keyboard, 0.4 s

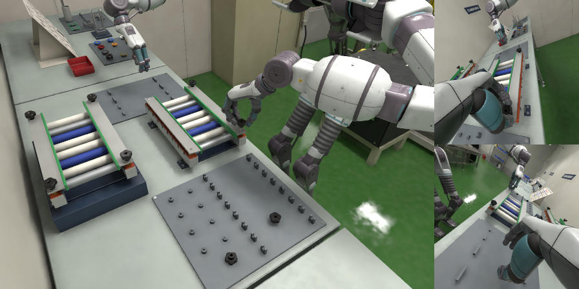R -330 597 1213, 0 100 0, 53 0 -85, 52, tips 21 22 153, 34 94 155, 9 94 154. L 85 597 811, 0 100 0, 89 0 -47, 22, tips 22 -36 153, 33 -78 154, 9 -80 154. Base. Camera 723, 0 66 76, 100 0 0

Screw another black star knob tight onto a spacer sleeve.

L> d1 f5 w1 x15
